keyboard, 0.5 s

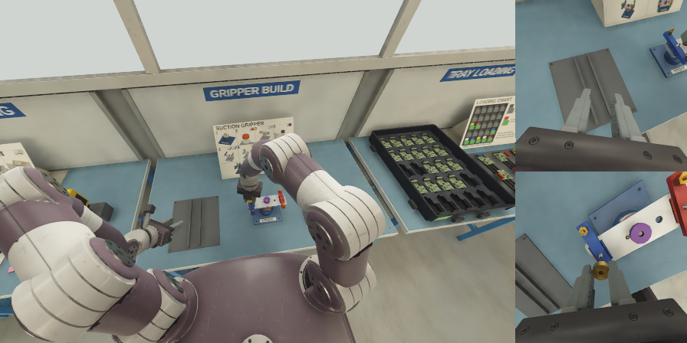R -31 745 410, -2 100 1, 98 2 -21, 24. L -311 698 283, 22 75 62, 94 1 -35, 32. Base. Camera 897, 0 80 60, 100 0 0

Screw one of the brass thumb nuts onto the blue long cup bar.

R> d2 f4 w8 x24
